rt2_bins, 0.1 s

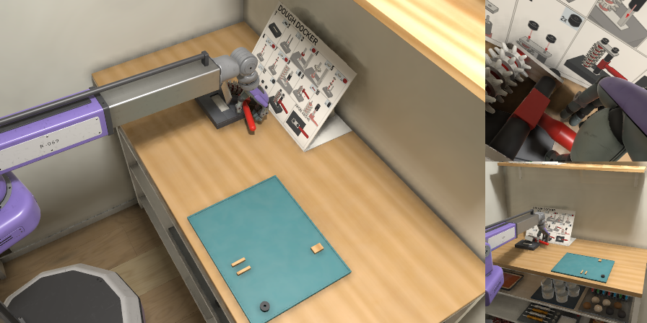R 846 -155 37, -34 23 -91, 78 -47 -41, 44, tips 15 19 122, 21 77 123, 4 77 123, -12 78 120, -27 79 107. Base. Camera 29 -940 1172, 45 44 -78, 70 -71 0

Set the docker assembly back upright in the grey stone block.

0 128 128 129 128 128 128 167 128 137 126 128 124 127 128 125 127 128 128 128 128 128 128 128 128 128
